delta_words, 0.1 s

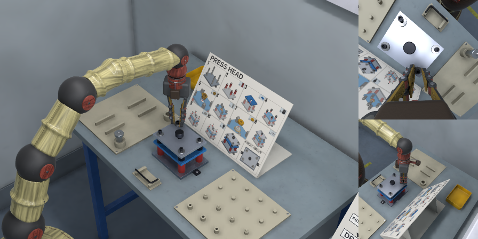R -22 1343 1565, 0 100 0, -99 0 16, 21. Base. Camera 1470, -1 65 76, 100 1 0

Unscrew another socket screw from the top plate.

R right 1 cw 17 close 13 B500500500
